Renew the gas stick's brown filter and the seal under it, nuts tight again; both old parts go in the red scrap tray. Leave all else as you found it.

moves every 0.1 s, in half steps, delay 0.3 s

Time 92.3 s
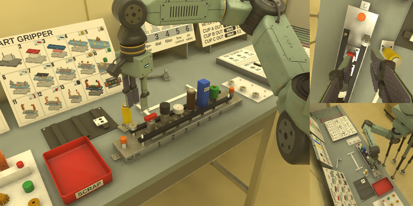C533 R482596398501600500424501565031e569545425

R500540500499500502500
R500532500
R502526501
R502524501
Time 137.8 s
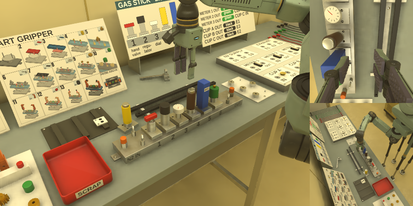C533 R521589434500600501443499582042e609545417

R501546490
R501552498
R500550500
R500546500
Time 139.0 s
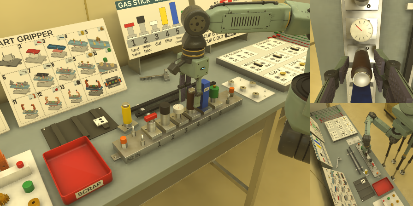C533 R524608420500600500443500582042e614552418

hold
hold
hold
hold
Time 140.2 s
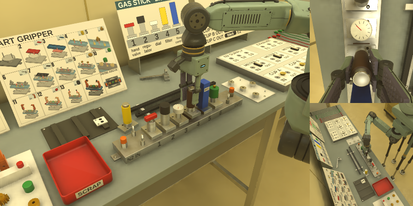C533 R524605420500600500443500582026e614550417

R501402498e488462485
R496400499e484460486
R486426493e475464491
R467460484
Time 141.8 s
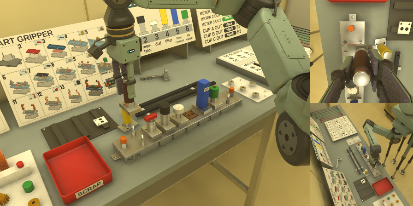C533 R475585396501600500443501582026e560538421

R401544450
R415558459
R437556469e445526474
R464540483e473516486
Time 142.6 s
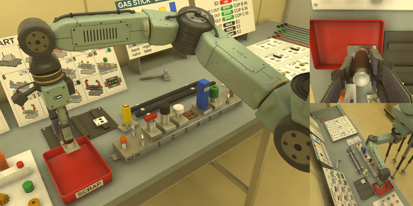C533 R436602377501600500443500582026e520550408

R500500500
R500516500
R500534500
R501540503
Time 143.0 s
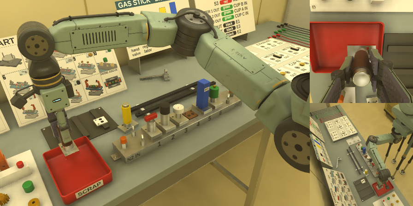C533 R436603377500600500443500582026e520551408

R502536501
R500528500
R500518500
hold
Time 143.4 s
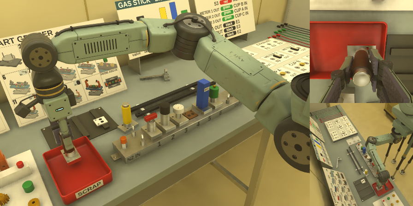C533 R436609377500600500443500582026e520554410

R500500500
hold
hold
R500500500500498500515
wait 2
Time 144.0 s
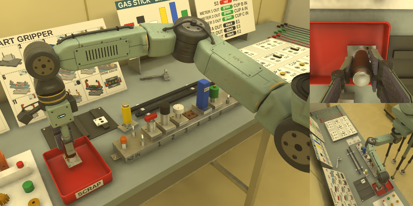C533 R436614377500600500443500582026e519556411

hold
hold
hold
R500488500
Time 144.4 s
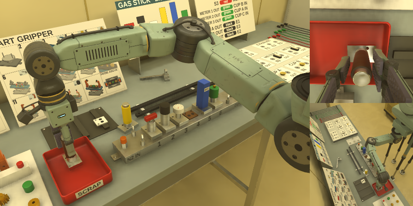C533 R436614377500600500442500582042e519556411

R500464500e503478492
R500444500e504468489
R500436500
R509440503
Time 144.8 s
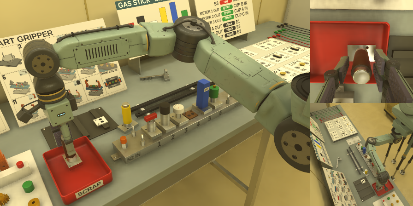C533 R436612377500600500442500582042e520556410

R525452513
R554466527500502500505
R585480542e583480546
R604486554e605482552
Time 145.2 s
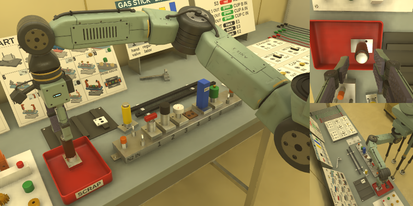C533 R437599377500600500442500582042e521550408

R615488558e614488549
R615488558e617494541
R615488558e618498533
R615488558e619502525
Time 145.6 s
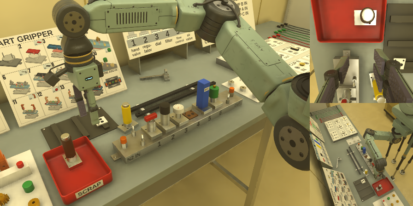C533 R456594387499600500443499582042e537545417

R614488557
R612488556
R613488559
R613488559e613518493
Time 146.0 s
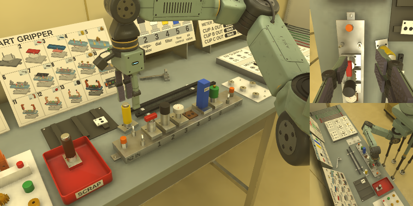C533 R482591399499600500443499582047e564545425

R614490557e612520484
R609490553e607508472
R590494544e594492463
R563512533e565498472
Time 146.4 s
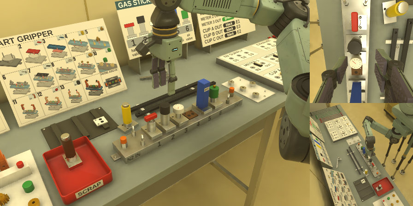C533 R506589412499600500443499582047e590549425

R528542516e532516492
R507564505
R502574501
R502572501
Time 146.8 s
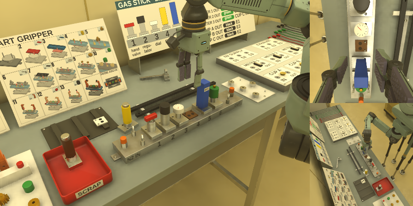C533 R523590420499600500443500582047e611550419

R500568500
R500560500
R500556500
R500544500
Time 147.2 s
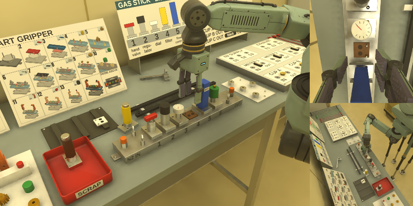C533 R524606420500600500443500582047e613557420

R500530500
R500520500e503502499
R500518500
R500514500
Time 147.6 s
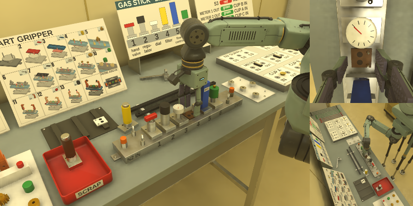C533 R524617420500600500443500582047e614563422

hold
R500502500500500500490
R500502500500500500490
R500502500500500500490
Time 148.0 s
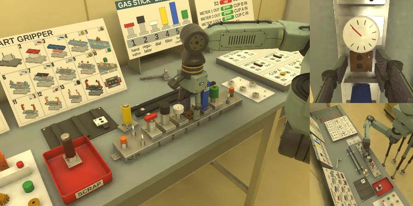C533 R524620420500600500443500582047e614564422

R500502500500500500486
hold
hold
hold
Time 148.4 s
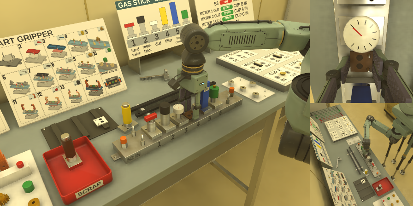C533 R524620420500600500443500582038e614564422

hold
hold
hold
R500490500
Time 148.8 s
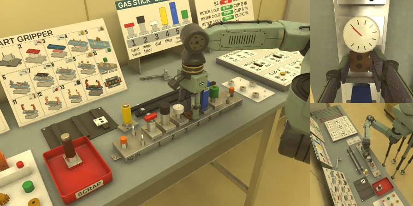C533 R524620420500600500443500582037e614564422

R500480500
R500472500
R500468500
R500448500
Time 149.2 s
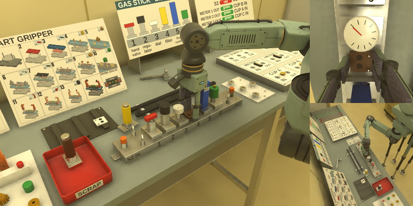C533 R524619420500600500443500582037e614564422

R498426499
R500404500
R498394499e488446487
R492416493
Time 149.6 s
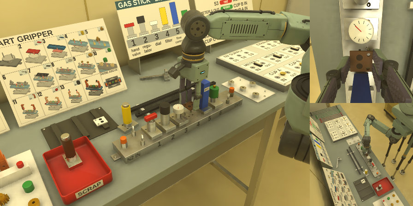C533 R524609420500600500443500582037e614560421

R480446484500498500500
R455484465500496500500
R427506443500494500500
R411518428500492500500
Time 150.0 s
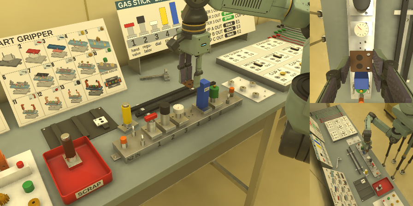C533 R523589419500600500443500582037e611550419

R406522424500490500500e399474515
R404522424500490500500e393476509
R404522424499492502500e391484504
R402524423499492504500e380512509
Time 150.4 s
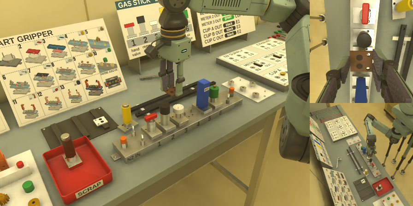C533 R506590406500600500439500579037e596545422

R401526421499492502500e372526508
R403528421499492502500e376518492
R403526421499492502500e381506475
R404526424499492502500e387506467
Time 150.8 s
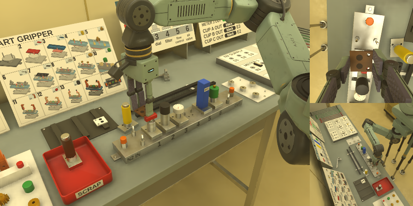C533 R485595389501600500434500575037e571543424

R403532426499490502500e389512461
R411548433501490504500e401524463
R422562439501492504500e415532466
R444558455499494502500e439530474
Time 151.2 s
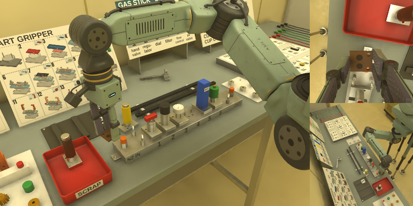C533 R464601372502600500429501570037e543545419

R466542475499496502500
R484524490
hold
hold
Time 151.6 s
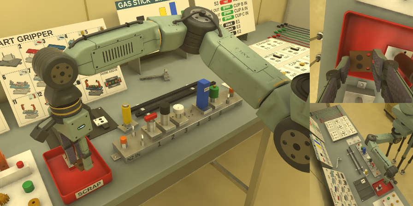C533 R449613360501600500425501566037e524551412

hold
R500518500
R500538500
R500542500
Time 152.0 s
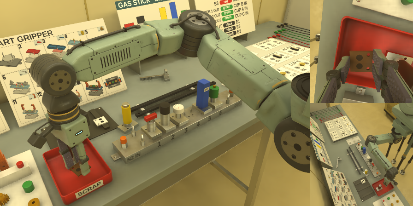C533 R448614360500600500425500566037e522552411

R500536500
R500528500
R500520500
R500510500
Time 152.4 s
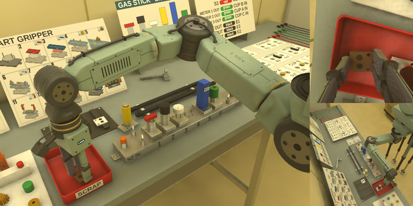C533 R448622360500600500425500566037e521556412

hold
hold
R500500500500500500510
hold
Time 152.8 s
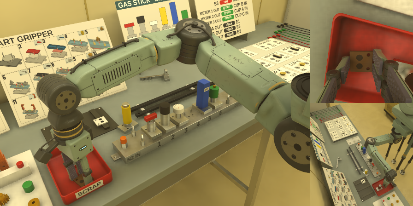C533 R448625360500600500425500566037e521558412

hold
hold
R500496500e503490499
R500476500
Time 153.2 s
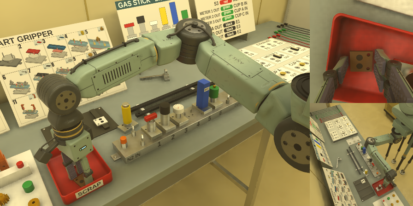C533 R448625360500600500425500566047e521558412

R500452500500498500500
R500436506500488500500
R501426515500476500503
R499410532500462500500e517470500
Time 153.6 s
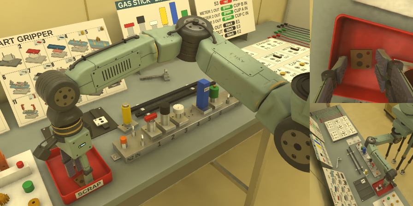C533 R448622360500600500425500566047e521556412

R499406551501450498500e523470502
R502430579501442498500
R501466604500440500500
R500498621500440500500
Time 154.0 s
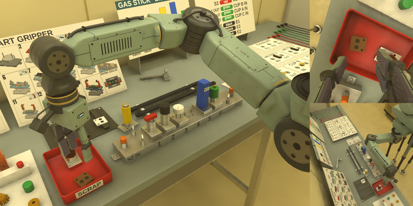C533 R448604365499600500412500548050e524551412

R501516623501442498500e530530530
R502528620501444498500e529530527
R501540617502444501500e525536526
R500556608502444501500e522540522
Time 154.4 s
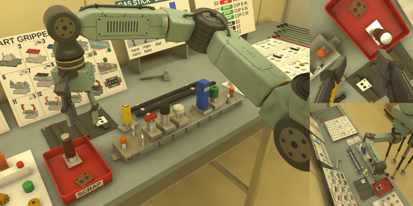C533 R448598388500600499400500504050e531553417

R500566591502446501500
R500558561502460501500
R501542534502474501500
R501522515502486501500
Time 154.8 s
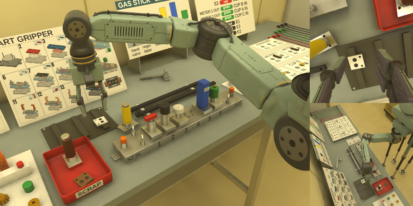C533 R448608412500600499407500463050e536561422

hold
hold
hold
hold
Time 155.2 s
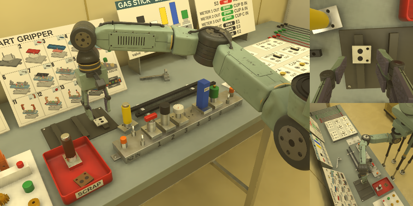C533 R449615419500600500415500447050e538567425

R500510500
R500520500
R500526500
R501526498
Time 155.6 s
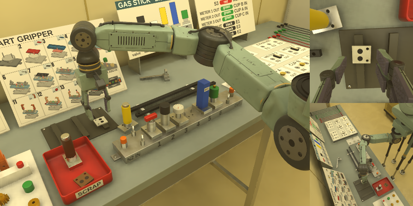C533 R449615419500600500415500447050e538567425

R501524498
R501520498
R500512500
R500504500500498500478
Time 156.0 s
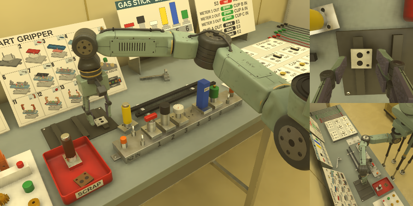C533 R449621419500600500415500447050e538569425

hold
R500500500500500500500
Re503490499
hold
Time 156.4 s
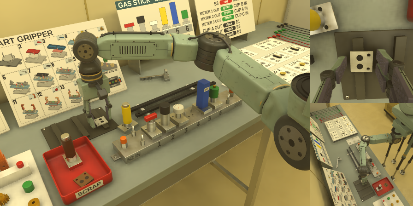C533 R449623419500600500415500447048e538571426

hold
hold
hold
hold
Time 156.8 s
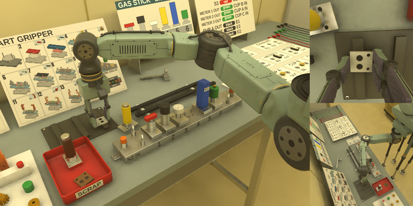C533 R449623419500600500415500447038e539570425

hold
R498482499
R500464500500504500500
R506450500500514500500
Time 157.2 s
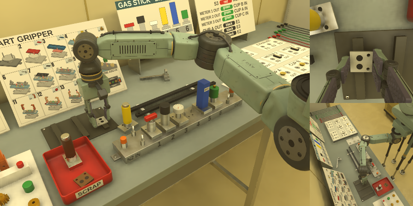C533 R449623419500600500415500447037e539570425

R513438500500526500500
R532418501500540500500e523454500
R553410500500552500500e543448504
R580424501498558499500e570454512
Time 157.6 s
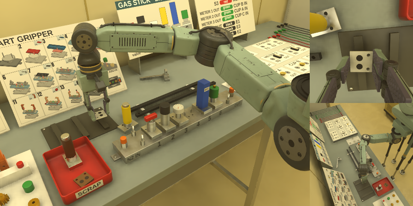C533 R449614419500600500411500453037e539567425

R599450503498560499500e590462515
R611468505499560497500e605472514
R616476503499558497500e609480509
R618480501496558499500e614478500
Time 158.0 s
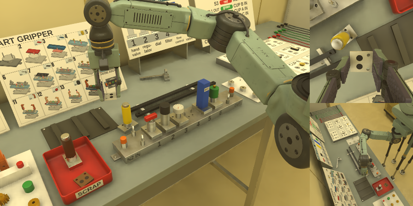C533 R463597419499600501400499491037e549557426

R620482502496558499500
R618482503499558497500
R616482503499558497500
R613482504499556497500e612482465
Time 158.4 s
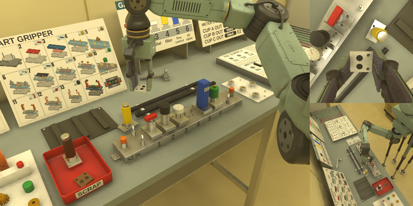C533 R489592419499600501407499536037e574551428

R607484504498552499500e606484459
R580498501498538499500e578494466
R552514501499526497500
R527536501499514497500
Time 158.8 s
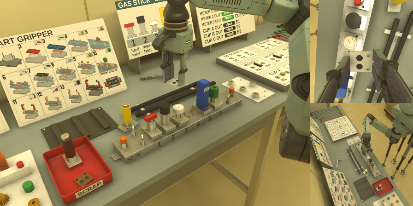C533 R514588420499600501430499572037e599547422

R508554501
R500564500
R500564500
R500564500
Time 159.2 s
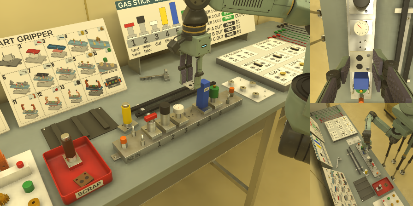C533 R524593420500600500443500582037e612548417

R500562500e506524506
R500554500e507520505
R500544500e505518504
R500526500
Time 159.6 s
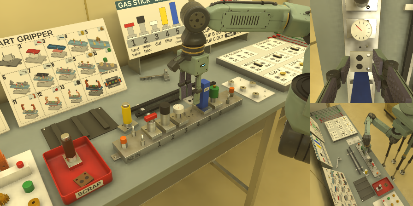C533 R524607420500600500443500582037e613554419

hold
hold
R500500500
hold
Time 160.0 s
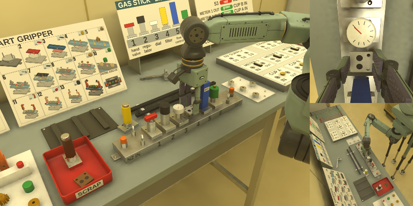C533 R524615420500600500443500582037e614558420

R500502500
R500506500
R500508500
R500510500
R500510500
R500510500
R500510500
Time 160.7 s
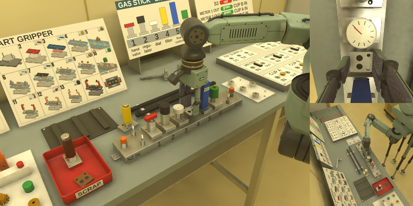C533 R524616420500600500443500582037e614558420

R500510500
R500508500
R500508500
R500508500
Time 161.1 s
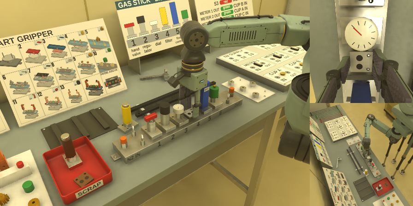C533 R524618420500600500443500582037e614560420

hold
hold
R500500500
hold
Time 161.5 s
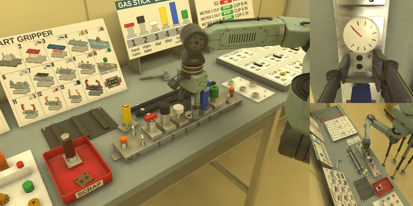C533 R524620420500600500443500582037e614560421

hold
hold
R500500500500500500510
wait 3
R500494500
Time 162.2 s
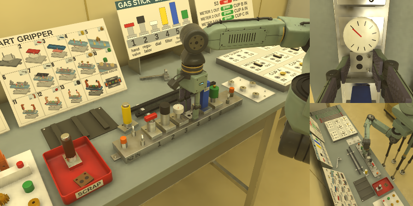C533 R524620420500600500443500582039e614560421

R500480500
R500464500
R500450500
R500434500
